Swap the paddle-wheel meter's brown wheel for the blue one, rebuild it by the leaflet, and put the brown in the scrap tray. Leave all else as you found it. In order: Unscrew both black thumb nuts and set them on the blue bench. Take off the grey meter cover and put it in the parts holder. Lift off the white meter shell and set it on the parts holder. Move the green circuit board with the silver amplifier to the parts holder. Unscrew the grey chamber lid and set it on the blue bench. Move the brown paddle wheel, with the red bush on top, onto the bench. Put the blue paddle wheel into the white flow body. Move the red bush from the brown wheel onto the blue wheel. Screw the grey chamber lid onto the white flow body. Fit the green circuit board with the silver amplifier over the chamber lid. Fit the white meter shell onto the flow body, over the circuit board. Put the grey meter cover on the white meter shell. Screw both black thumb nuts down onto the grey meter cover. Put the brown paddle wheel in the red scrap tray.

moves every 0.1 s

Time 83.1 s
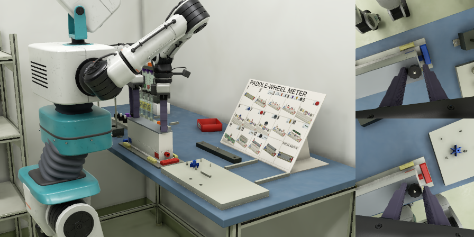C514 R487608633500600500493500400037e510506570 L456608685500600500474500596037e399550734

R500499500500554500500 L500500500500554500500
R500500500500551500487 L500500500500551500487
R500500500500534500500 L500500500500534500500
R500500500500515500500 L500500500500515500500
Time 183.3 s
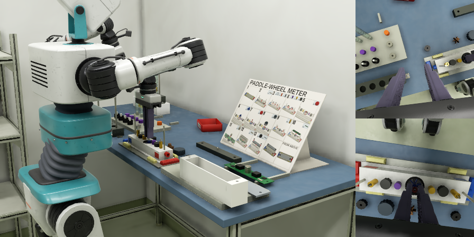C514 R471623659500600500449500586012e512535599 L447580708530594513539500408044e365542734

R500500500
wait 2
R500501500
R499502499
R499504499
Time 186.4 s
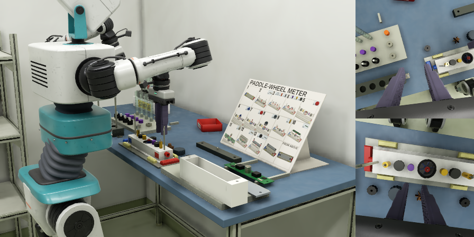C514 R486620659500600500449500586028e516536592 L446580708530594513539500408044e365542734

R538516490
R530513491
R520508494e504501491
R512505497
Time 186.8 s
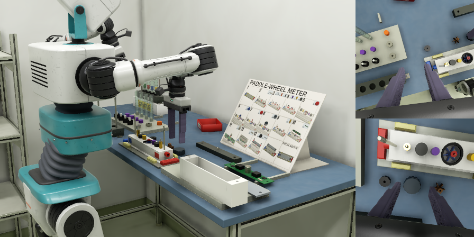C514 R500626655499600500449500586064e519539585 L447580708530594513539500408044e365542734

R505502499
hold
hold
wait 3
R499500500
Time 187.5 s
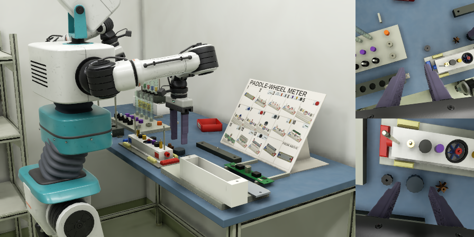C514 R501626655500600500449500586064e519539585 L446580708530594513539500408044e365541734

hold
hold
hold
R500505500
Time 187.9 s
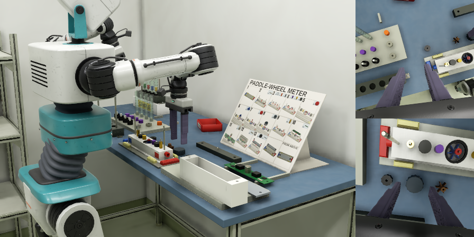C514 R501626655500600500449500586064e519539585 L446580708530594513539500408044e365541734

R500512501
R500517501
R500519500
R501517500
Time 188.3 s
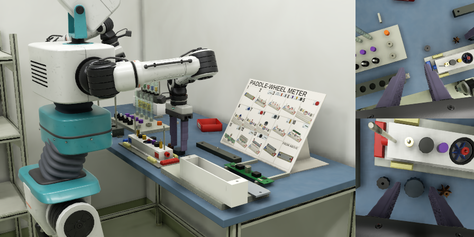C514 R501634655500600500449500586064e519543586 L446580708530594513539500408044e365541734

R501512500
R500506500
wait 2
R500500500500500500477
hold
R500501500
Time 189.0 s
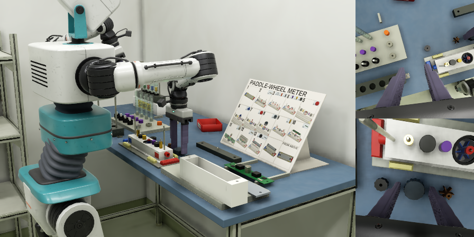C514 R501636655500600500449500586064e519545586 L446580708530594513539500408044e365541734

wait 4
R500500500500500500493
hold
hold
R500493500
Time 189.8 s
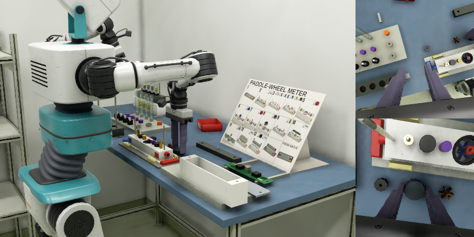C514 R501636655500600500449500586047e519545586 L446580708530594513539500408044e365541734

R500484500
R500472500
R499463500
R494463502
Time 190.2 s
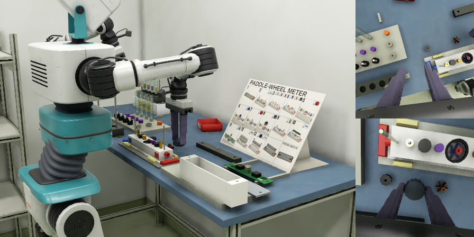C514 R501625655500600500449500586047e519539585 L447580708530594513539500408044e365541734

R486470503
R472482507
R461493510e488490522
R459498510500501500500
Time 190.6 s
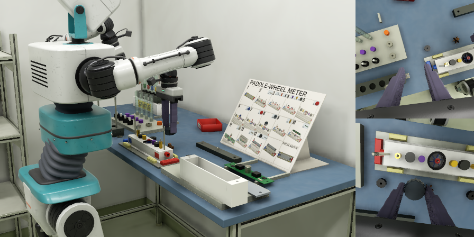C514 R489616658500600500449500586047e516533590 L447580708530594513539500408044e365542734

R464499508500504500500
R473499504500511500500
R482500500500520500500
R485501498501530501500
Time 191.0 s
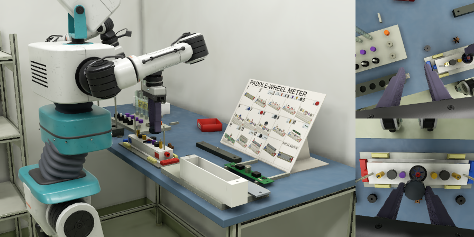C514 R477616660501600500465501594047e512531597 L446580708530594513539500408044e365542734

R486502497501535501500
R488503497500531501500
R491504498500524500500
R495508498500514500500
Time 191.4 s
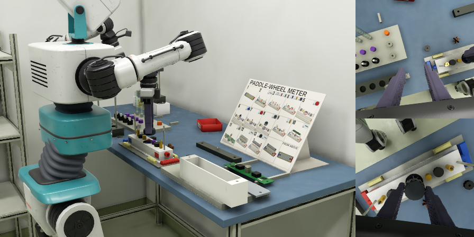C514 R472617659500600500510500599047e511530598 L446580708530594513539500408044e365542734

R498510499500506500500
R500507500
hold
hold
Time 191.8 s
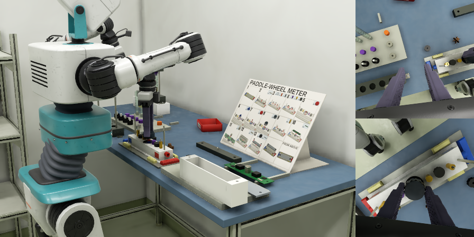C514 R471620659500600500515500599047e511531599 L446580708530594513539500408044e365542734

R500500500
hold
R500502500
R500504500
R500505500
R500506500
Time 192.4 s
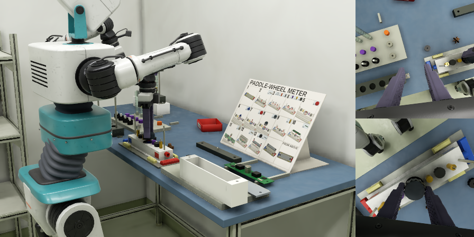C514 R471622659500600500515500599047e511532599 L446580708530594513539500408044e365542734

R500506499
R500505500
R500504500
R500504500e498499502
